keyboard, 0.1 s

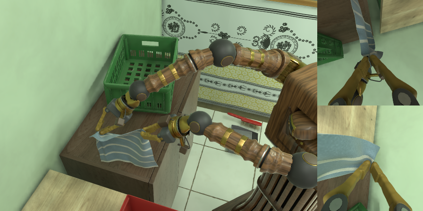R -218 834 686, -69 69 -22, -71 -59 39, 2. L -53 786 628, -78 56 28, -33 0 -94, 1. Camera 1048, -1 72 69, 100 1 0

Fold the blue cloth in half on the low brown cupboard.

R> a3 f7 w1 x2 L> a2 f7 w1 x1
